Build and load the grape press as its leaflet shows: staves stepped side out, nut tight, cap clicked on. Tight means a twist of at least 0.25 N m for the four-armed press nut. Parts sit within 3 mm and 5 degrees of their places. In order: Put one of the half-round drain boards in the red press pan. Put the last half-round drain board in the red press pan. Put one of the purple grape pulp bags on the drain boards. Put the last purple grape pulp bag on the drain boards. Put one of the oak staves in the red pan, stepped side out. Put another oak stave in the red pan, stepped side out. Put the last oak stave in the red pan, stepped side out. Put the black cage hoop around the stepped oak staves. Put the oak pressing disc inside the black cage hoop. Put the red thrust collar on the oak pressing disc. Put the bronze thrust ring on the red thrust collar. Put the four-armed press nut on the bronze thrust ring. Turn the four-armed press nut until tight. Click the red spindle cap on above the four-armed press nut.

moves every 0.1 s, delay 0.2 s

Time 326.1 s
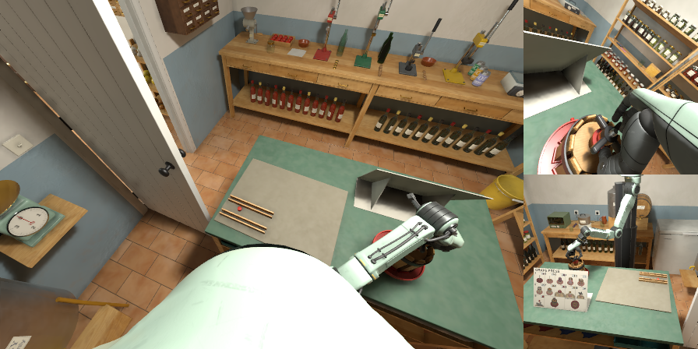C554 R647684306500600500600500502036t520518637i520594639m508552588r487549578e545654263

R481488509500501500500
R467499515499503500500
R453507520498504500500
R445511524498504501500
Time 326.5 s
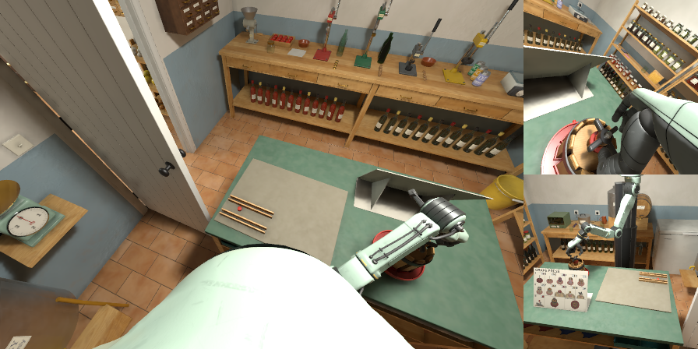C554 R643676308501600500600499507037t520517637i520594639m508552590r487548580e544654263

R442514524498504501500
R442516524498505501500
R442517523499505501500
R441517521498505501500
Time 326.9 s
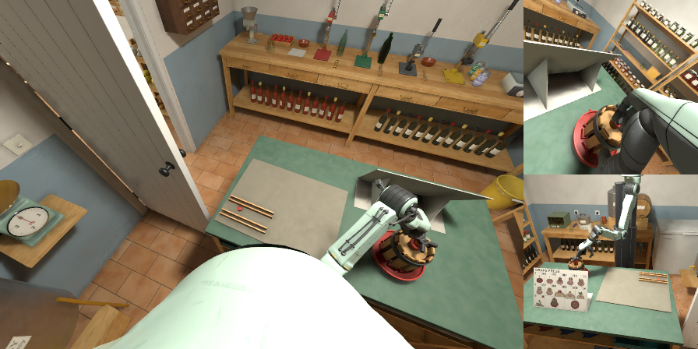C554 R621681318501600497600499501037t520517637i520594639m508552590r487548580e531660264

R440517520498505501500
R439517519498506501500
R440518518498506501500
R440519518498506502500
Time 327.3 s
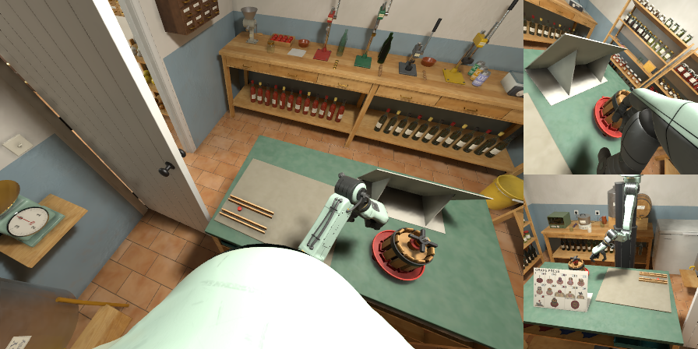C554 R595688327501600495600499493037t520517637i520594639m508552590r487548580e518663262

R441520519498506502500
R442522519498505502500
R444525521499504502500
R445527524499504502500
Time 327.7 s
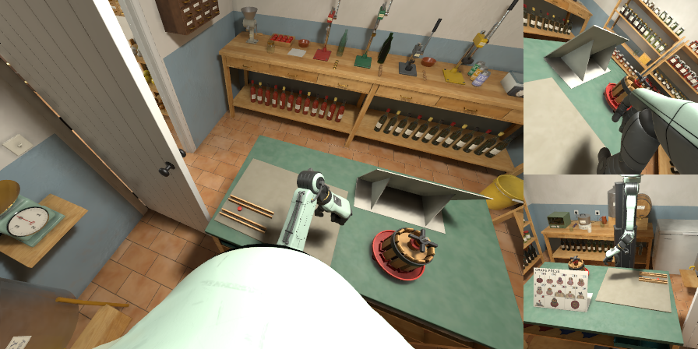C554 R569696335500600493599499483037t520517637i520594639m508552590r487548580e510664263

R446527525499504502500
R447527526499503502500
R447527526500503503500
R445526524500503502500
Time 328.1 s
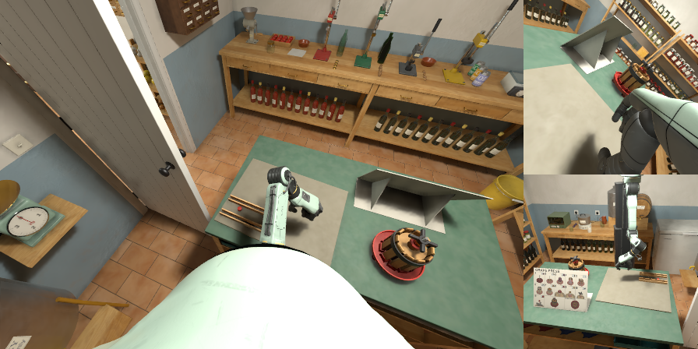C554 R544707345499600491597499477037t520517637i520594639m508552590r487548580e505663268

R443523522500503502500
R441520520500503502500
R439516516501503501500
R438511511501504501500
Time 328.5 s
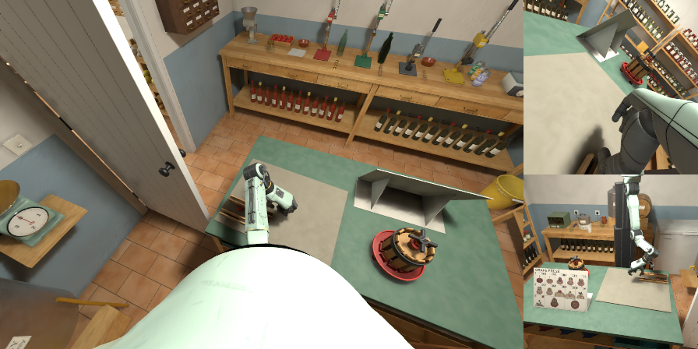C554 R520718355497599490596500473037t520517637i520594639m508552590r487548580e498659279

R436507506501504501500
R437504503500504500500
R445503501500504500500
R457503500
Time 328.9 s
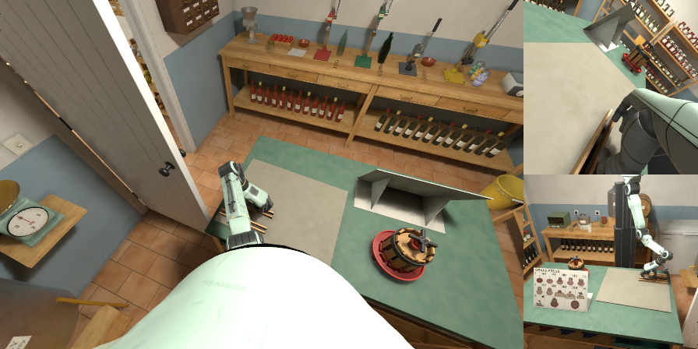C554 R493724360497600491594500467037t520517637i520594639m508552590r487548580e487652289

R474507499500502501500
R488509499
R496506500
hold
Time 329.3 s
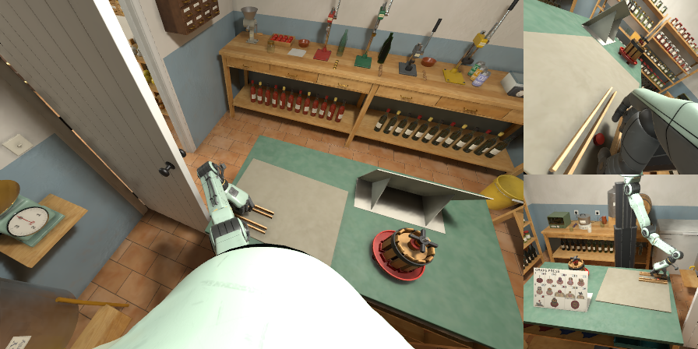C554 R474726360498600492593499463037t520517637i520594639m508552590r487548580e477646296

R500500500
hold
hold
hold
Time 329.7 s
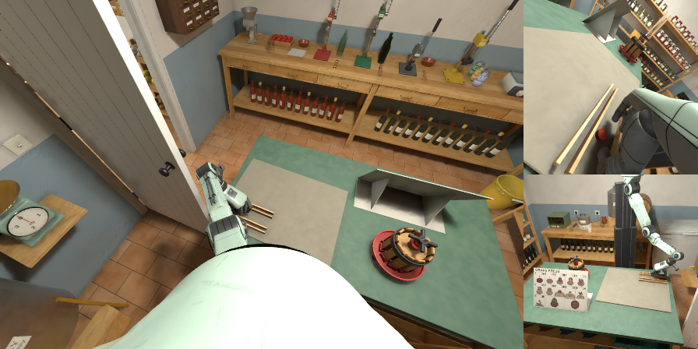C554 R473727360497600492593500463037t520517637i520594639m508552590r487548580e476645297

hold
Rt501504494i501497494
Rt502507491i502494492
Rt502510492i502492493
Rt500500501i499500500
Rt500502499i500497498m500500498r500500498
Rt500498499i501497499m499500500r500501500
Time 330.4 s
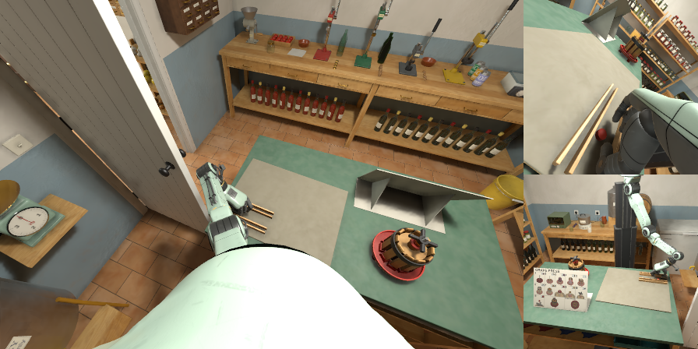C554 R473727360497600492593500463027t522524629i522588631m508552590r487548580e477645297

Rt501502498i501498499m500500501
Rt500503499i500497500m500500501r500500501
Rt500501500i500499500
Rt500504499i500495499m500500498r500500498
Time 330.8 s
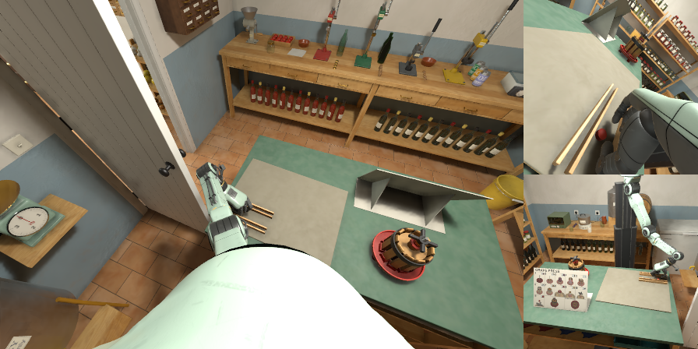C554 R473727360497600492593500463025t522525629i523585630m507552589r487549579e477645297

Rt500502500i500499500m501500500r499500500
Ri500498500m501500500r499500500
R500504501t501505499i501496499m500500498r500500498
R501511503501500500500t500501500i500501500m499500501r501500501
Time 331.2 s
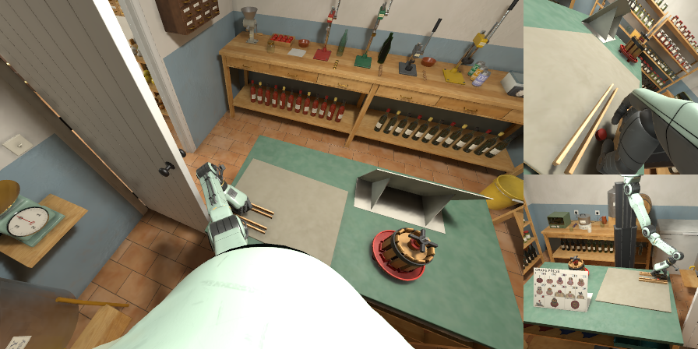C554 R473727360497600492593500463020t522529628i523582630m508552589r487549579e477645297

R501515503
R500515502i499503501r500500502
R500511500
R500504500
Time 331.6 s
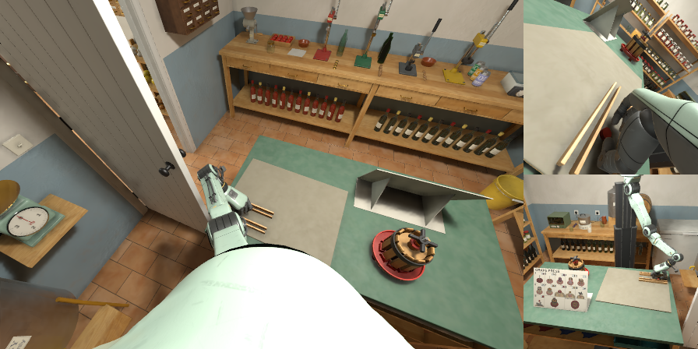C554 R473732361497600492593500463018t522531628i523582630m508552589r487548579e476643299

hold
hold
hold
Rt500503500i500497500
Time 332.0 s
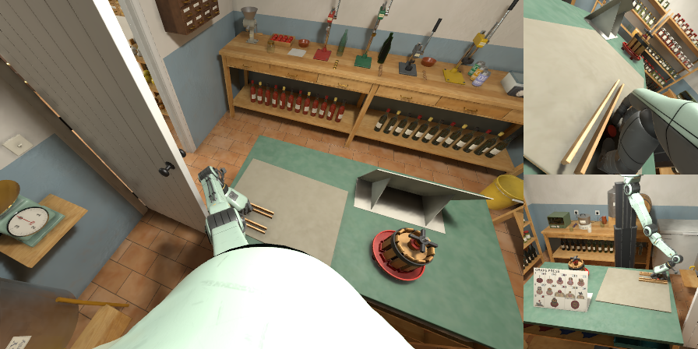C554 R473734361497600492593500463019t522530628i523583630m508552590r487549580e475642301

Rt500505500i501495500
hold
Ri501495500
Ri500495500
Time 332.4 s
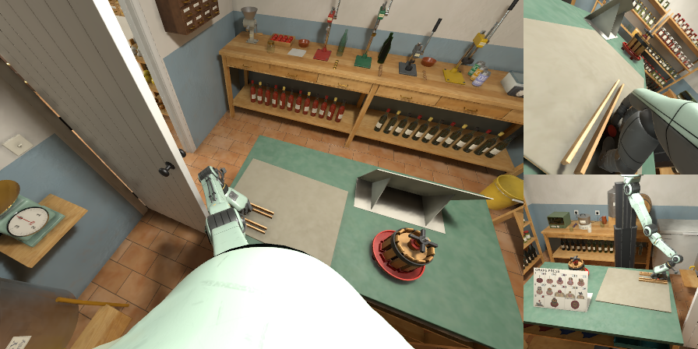C554 R473734361497600492593500463014t522533629i523579630m508552590r487549580e475642300

Rt500501500i500495500
Rt500502500i500495500
Rt500499500i500499500
Rt501504498i501495497m500500498r500500498
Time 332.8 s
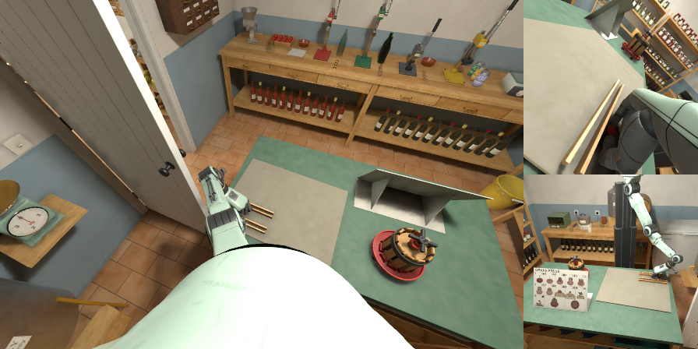C554 R473734361497600492593500463009t522535629i524574631m508552590r487549580e475642301

Rt501510496i502490495m500499496r500500496
Rt502514494i503487493
Ri502489494m500500496r500500496
R500500500t501514495i502487494m500500496r500500497
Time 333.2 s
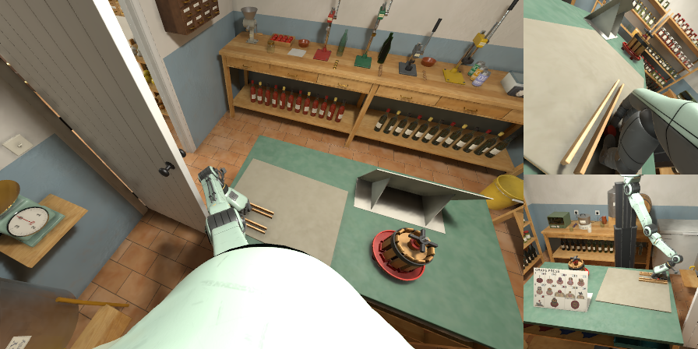C554 R473734361497600492593500463006t522537628i524572630m508552587r487549577e475642301

Rm500500496r500500497
Rm500500496r500501497
Rt502513494m501500496r500501497
hold
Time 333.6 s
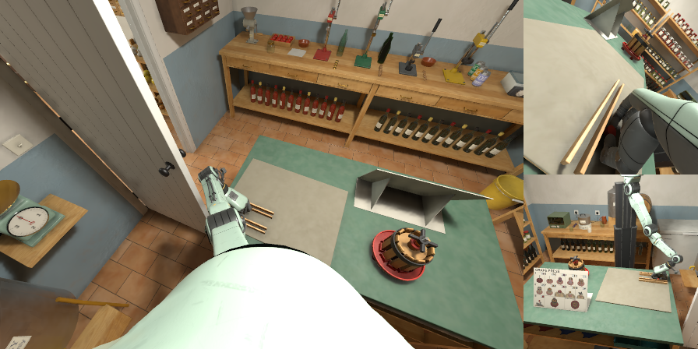C554 R473734361497600492593500463006t522538628i524572630m508552582r487549573e475642301

R500496500m500501497r500501497
R500489500
R500485500
R500485500m500501498r500501498
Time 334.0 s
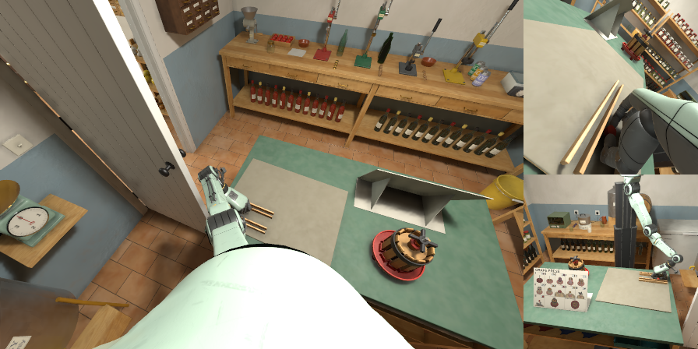C554 R473733361497600492593500463006t522538628i524572630m508553578r486550569e475642300

R501489499
hold
hold
hold
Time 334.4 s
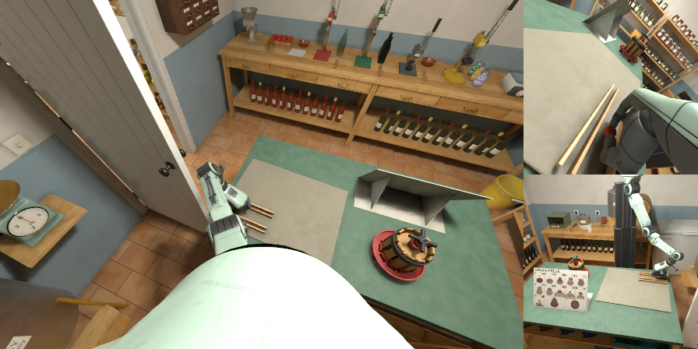C554 R473727361497600493593500463006t522538628i524572630m508554576r486551567e477645297

hold
R507496497501497500500
R515492494503493500500
R521490490504491500500
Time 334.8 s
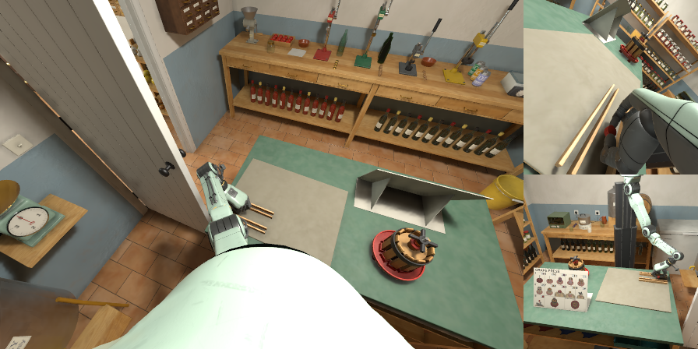C554 R473727361497600493593500463006t522538628i524572630m508554576r486551567e477645297

R524489489505490500500
R525489489505490500500
R528488488504490499500
R535486487504490499500
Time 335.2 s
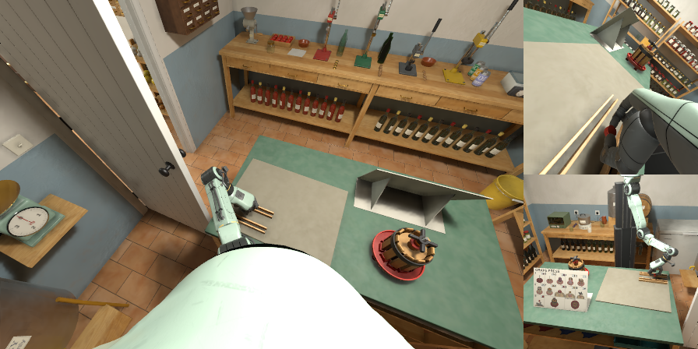C554 R482723358497600499597503477006t522538628i524572630m508554576r486551567e483655284

R540485485504490500500
R546484483503491500500
R553482482502492499500
R557482482501495499500
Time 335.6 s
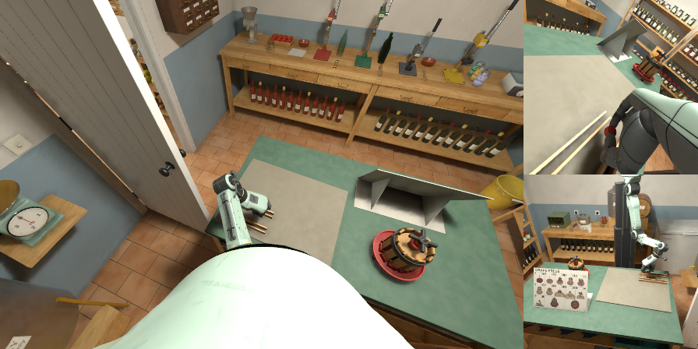C554 R498716352496600504600504492006t522538628i524572630m508554576r486551567e493663267

R558483482499497499500t503513495i503486493
R558483482498499498500
R558484482498500498500
R559484483498500498500
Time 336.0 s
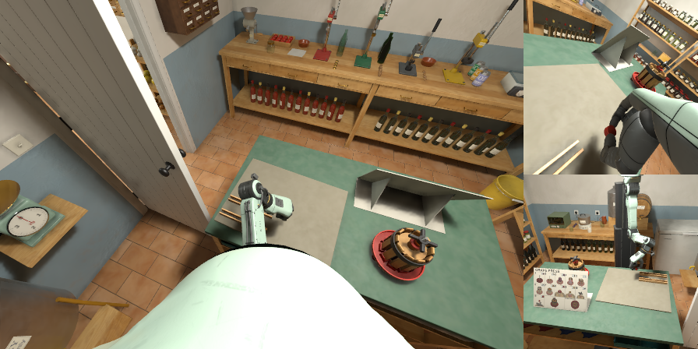C554 R523708344496600504600504499006t522538628i525572630m508554576r486551567e500666254

R559484483498501497500
R558483483498501497500
R558483483497500498500
R558483482
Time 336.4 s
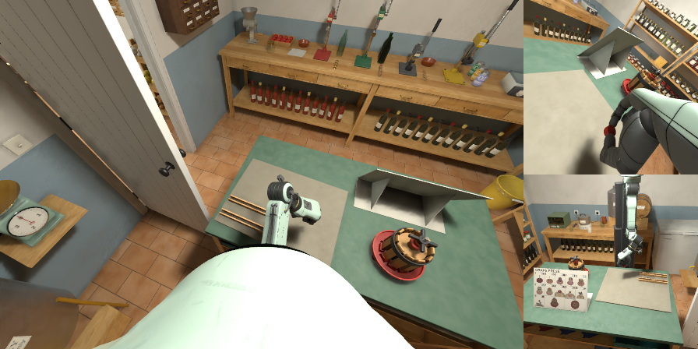C554 R549701336497600501600503499006t522538628i526572630m508554576r486551567e503666251

R559483482498499498500
R559482482
R558482482499498497500
R558482482
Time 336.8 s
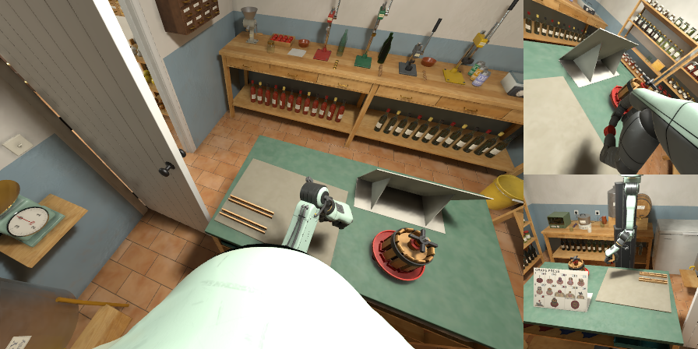C554 R574694328498600498600502500006t522538628i526572630m508554576r486551567e508666253

R558482482499498498500
R558482482499498498500
R558482482499498498500
R559482482498498498500
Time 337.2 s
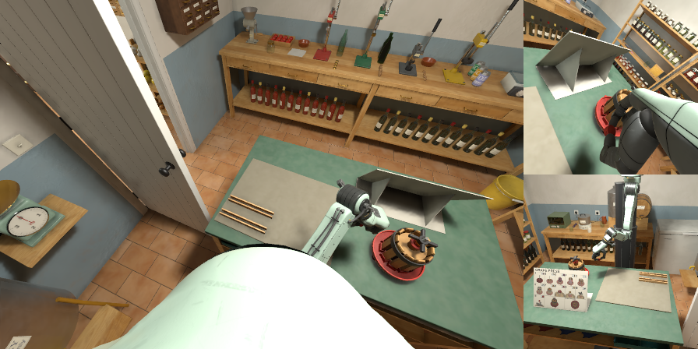C554 R599686320500600496600501504006t522538628i526572630m508554576r486551567e517664257

R559483482
R558484482499499498500
R557485482498499498500
R551489484
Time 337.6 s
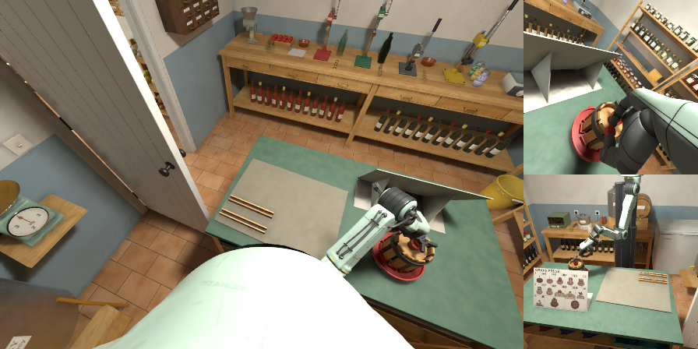C554 R625679312501600494600500506006t522538628i526572630m508554576r486551567e531660262

R542493487499500498500
R527501492t503513495i501486492
R513508497
R504508499
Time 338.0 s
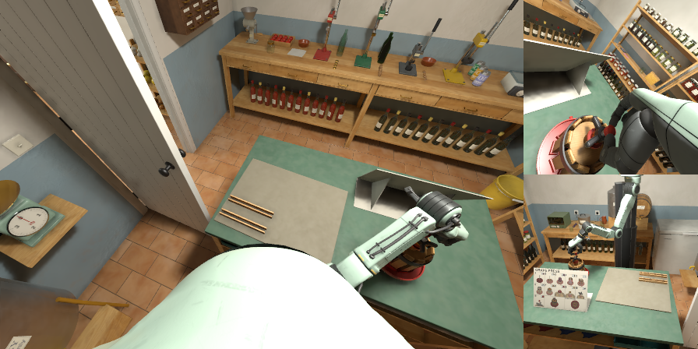C554 R645675306502600492600499507006t522538628i526572630m508554576r486551567e545653265

hold
hold
hold
hold
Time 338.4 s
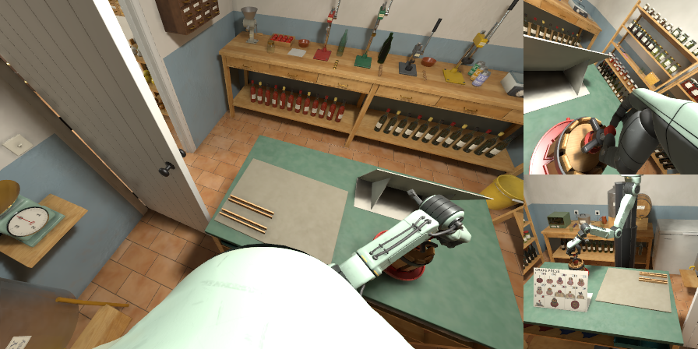C554 R647677306503600492600498507006t523538628i524572630m508554576r486551567e547653264

hold
hold
R499503499
R499506498
R499508499501500499500
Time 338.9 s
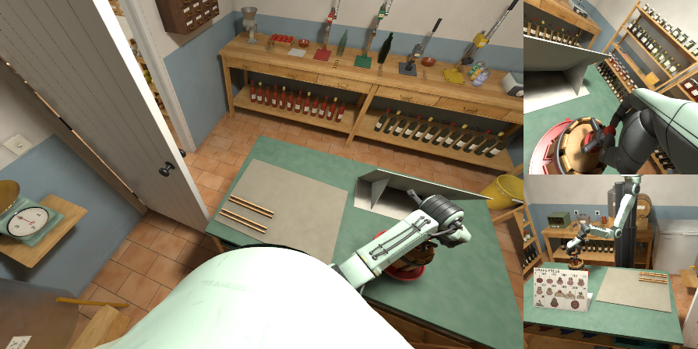C554 R647677306503600492600498507006t523538628i524572630m508554576r486551567e546653264

R499508500
R500507500500500500500
R499508500
R499508500
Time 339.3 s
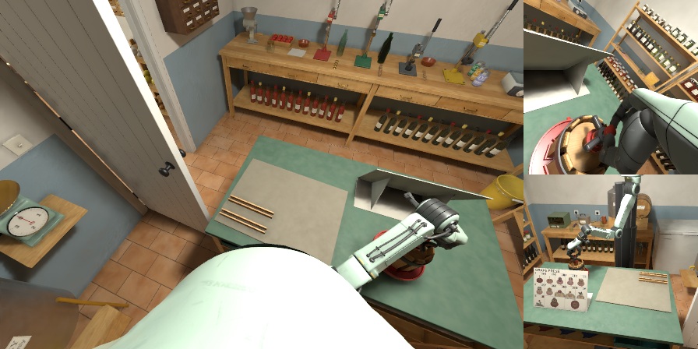C554 R647681305504600493600497507006t523538628i524572630m508554576r486551567e545654263

R499509500
R499509500
hold
R499508501
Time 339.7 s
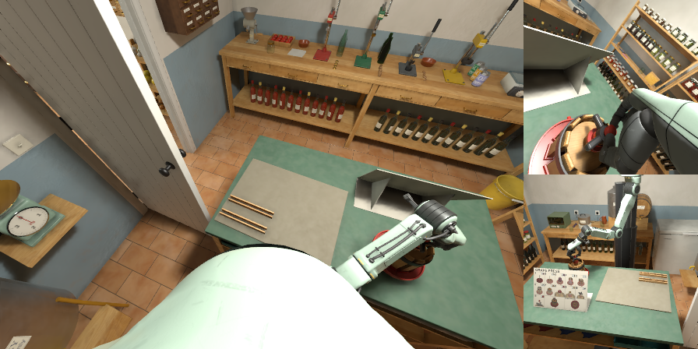C554 R648682305504600493600496507006t523538627i524572630m508554576r486551567e545654263

hold
R499507501
R499504501
R499500501
R499497501
R499494501
R499494500
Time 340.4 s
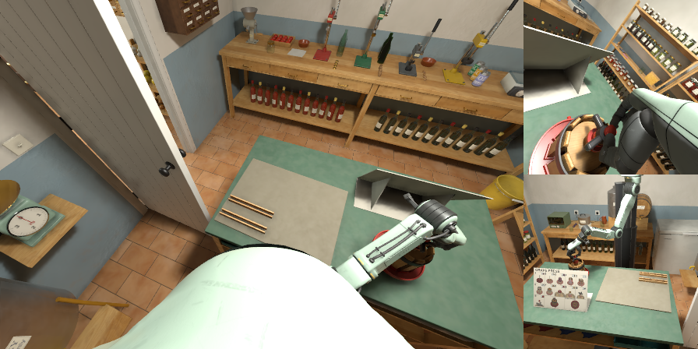C554 R647682305504600493600497507006t523538627i524572630m508554576r486551567e545654263

hold
hold
R499496501t501506497i501492496
R499499500t500500501i500500501
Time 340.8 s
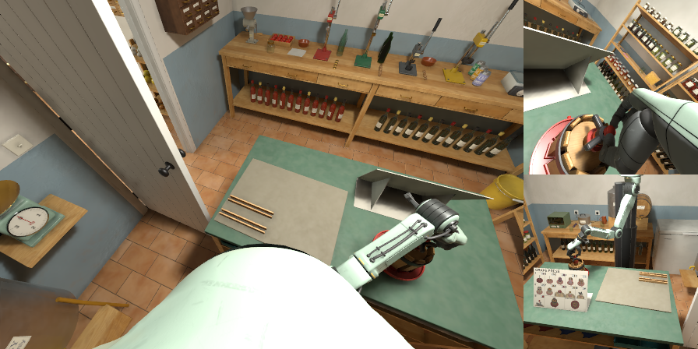C554 R647681305503600493600498507006t523538628i524573631m508554576r486551567e544654263

Rt500499500i500501500
R500502500
Rt500500499i500501499
R499498500t500499500
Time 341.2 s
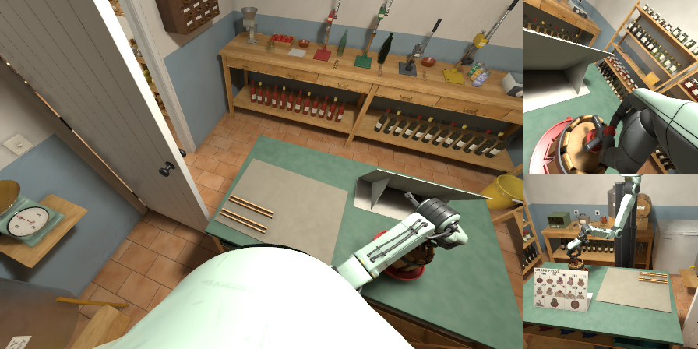C554 R647680305503600493600497507009t523536629i524574631m508554576r486551567e545654263

R499491500t500495500i499505499m500500501r500500501
R500484500t500491500i499510499m500499506r500498506
R499478500t499489501i498512500m500498509r500497508
R496475499t498490503i498510501m500498509r500497508
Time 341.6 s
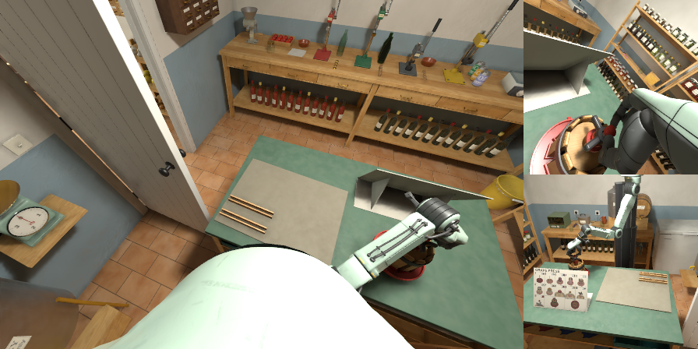C554 R647679305504600493600497507012t523535629i523576630m508554576r486551567e545654263

R487473499t497490508i498509506m500500507r500499506
R478471498t497490513i498509512m500501505r500500504
R473471498t498490515i498510516
R473473498t502491511i499509512
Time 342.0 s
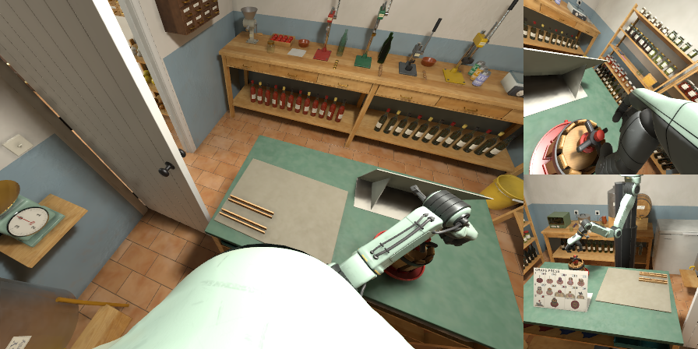C554 R644668305504600493600497507031t521521632i521590632m508551586r487548577e546653265

R479480499t502492505i500506506r500500501
R487487500t502489502i500509502
R494494500t501490501i500511501
R498498500t501489500i500512500
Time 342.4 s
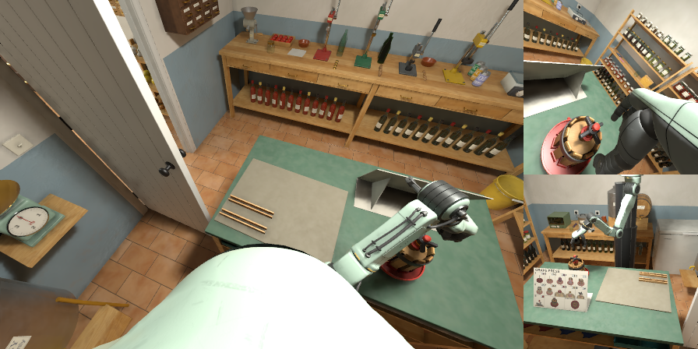C554 R634657304504600493600496507051t521508648i519603649m508553589r487548579e545654266

Rt498490500i501508501
Rt497489499i500510499
Ri500507499
hold
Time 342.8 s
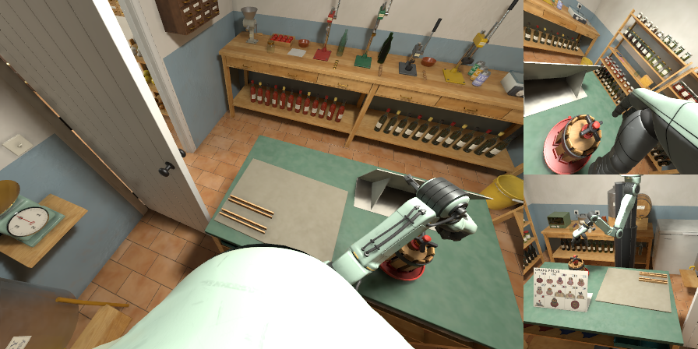C554 R632655304504600493600497507072t522494649i520618650m508553589r487548580e544654266

hold
Rt500499500i500501500
hold
hold
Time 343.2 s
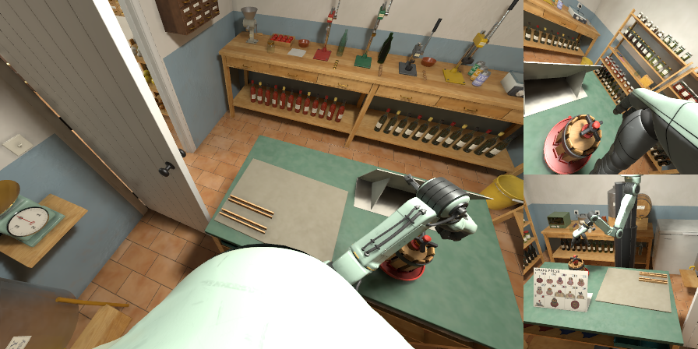C554 R632655304503600493600497507082t519488648i520625648m508553589r487548580e544653266

R505505500t500503501i500499501
R511510501t500506501i500496501
R514514501500500501500t500509501i500493501
R516515501t500510500i500491501
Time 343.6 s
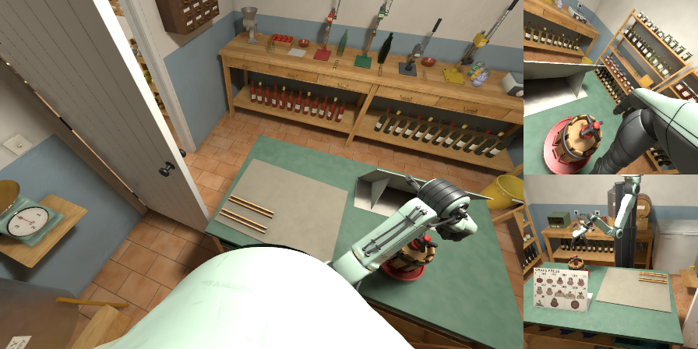C554 R634657304503600493600497507080t519488648i520623649m508553589r487548580e545653266

R516516501500500501500t500510500i500490500
R515517501t500510500i500490500
R515517502499500500500t500510500i500490500
R516516502t500509498i500490496
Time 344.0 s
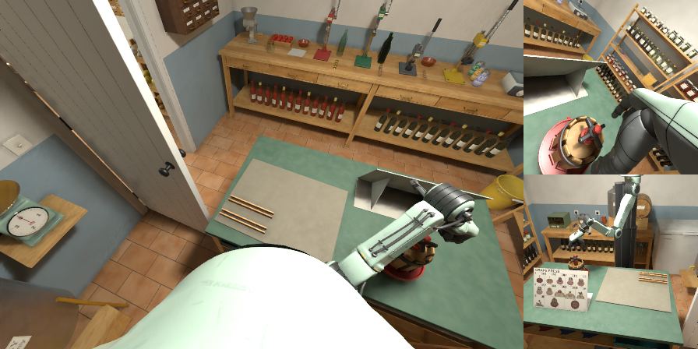C554 R640664305501600492600500507061t520501649i520611650m508553589r487548580e547652266

R514516501500500500500t500510491i500490490
R509516500t501511484i501490485
R504513500t502509483i502491485
R501509500t502508489i502491491
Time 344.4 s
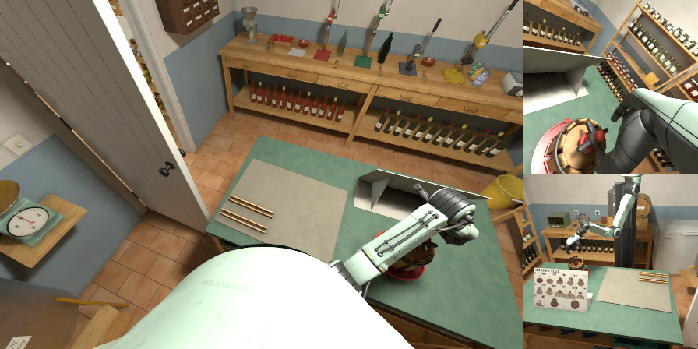C554 R647671305500600491600501507040t520515643i520596643m508553589r487548580e549651266

R499505500t501508495i501497496
Rt500504498i500498499
Ri500496499
hold
